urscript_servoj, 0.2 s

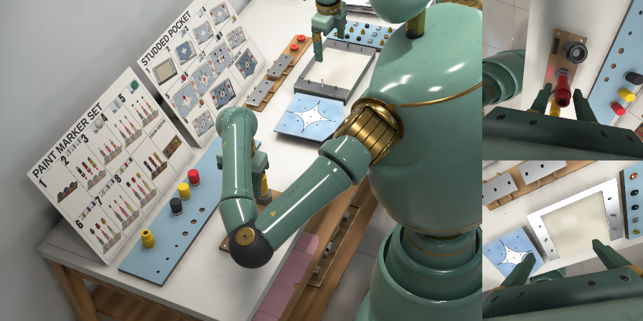R joints 102 54 -90 115 126 -110 96, 466 -242 144, 0 0 -100, 0 -100 0, 110. L joints 44 68 -30 135 130 -135 -154, 365 311 117, -1 0 -100, 98 17 -1, 42. Torso joints 250. Base. Camera -441 1212 1379, 48 -54 -69, -81 -58 -11
servoj([1.7881, 0.9467, -1.5775, 2.0025, 2.1980, -1.9160, 1.6728]) # right
rq_move(0) # right
servoj([0.7711, 1.1827, -0.5301, 2.3617, 2.2697, -2.3525, -2.6895]) # left
rq_move(157) # left
set_torso([0.250])
set_base([0.000, 0.000, 0.0000])

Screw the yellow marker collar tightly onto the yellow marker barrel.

servoj([0.7972, 1.1896, -0.5467, 2.3606, 2.2826, -2.3496, -2.6435]) # left
set_base([0.000, 0.000, -0.0001])
